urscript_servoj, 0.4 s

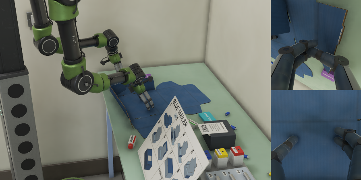R joints -20 -1 82 35 -53 88, 505 -38 22, 38 -6 -92, -2 -100 5, 76, tips 0 -48 145, 12 46 147, -12 46 147. L joints 3 -3 92 -15 -75 -95, 485 211 54, 16 -42 -89, 17 90 -39, 0, tips 0 -10 133, 12 -4 143, -12 -5 144. Torso joints 758. Base. Camera -296 -1551 1043, 39 79 -48, 90 -44 0
servoj([-0.3503, -0.0196, 1.4247, 0.6152, -0.9175, 1.5283]) # right
rq_move(101) # right
set_thumb([0.000, -0.048, 0.145]) # right
set_index([0.012, 0.046, 0.147]) # right
set_middle([-0.012, 0.046, 0.147]) # right
servoj([0.0574, -0.0521, 1.6064, -0.2551, -1.3083, -1.6575]) # left
rq_move(255) # left
set_thumb([0.000, -0.010, 0.133]) # left
set_index([0.012, -0.004, 0.143]) # left
set_middle([-0.012, -0.005, 0.144]) # left
set_torso([0.758])
set_base([0.000, 0.000, 0.0000])

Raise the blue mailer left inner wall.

servoj([-0.3497, -0.0225, 1.4272, 0.6197, -0.9153, 1.5235]) # right
rq_move(111) # right
set_thumb([0.000, -0.048, 0.146]) # right
set_middle([-0.012, 0.033, 0.148]) # right
servoj([0.0598, -0.0535, 1.6074, -0.2519, -1.3071, -1.6599]) # left
set_thumb([0.000, -0.001, 0.142]) # left
set_index([0.012, -0.001, 0.144]) # left
set_middle([-0.012, -0.001, 0.144]) # left
set_base([0.000, 0.000, 0.0003])
